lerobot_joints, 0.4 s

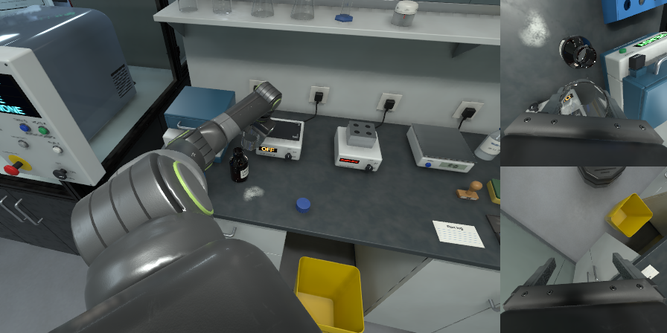R joints 49 12 69 14 -116 8, 642 -234 218, 0 0 -100, 0 100 0, 110. L joints 23 52 65 27 -93 6, 484 664 155, -5 35 -93, -35 87 35, 68. Torso joints 906. Camera 101 72 738, 38 58 -72, 84 -54 0
{"right_j1.pos": 48.8, "right_j2.pos": 11.6, "right_j3.pos": 68.5, "right_j4.pos": 13.9, "right_j5.pos": -115.9, "right_j6.pos": 8.3, "right_grip.pos": 100, "left_j1.pos": 22.6, "left_j2.pos": 51.8, "left_j3.pos": 64.6, "left_j4.pos": 27.3, "left_j5.pos": -93.0, "left_j6.pos": 5.6, "left_grip.pos": 62, "t1.pos": 906.0}

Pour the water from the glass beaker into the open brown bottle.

{"right_j1.pos": 48.7, "right_j2.pos": 11.5, "right_j3.pos": 68.9, "right_j4.pos": 13.8, "right_j5.pos": -116.2, "right_j6.pos": 8.4, "right_grip.pos": 100, "left_j1.pos": 27.9, "left_j2.pos": 42.3, "left_j3.pos": 66.4, "left_j4.pos": 24.0, "left_j5.pos": -102.2, "left_j6.pos": 15.3, "left_grip.pos": 53, "t1.pos": 906.0}
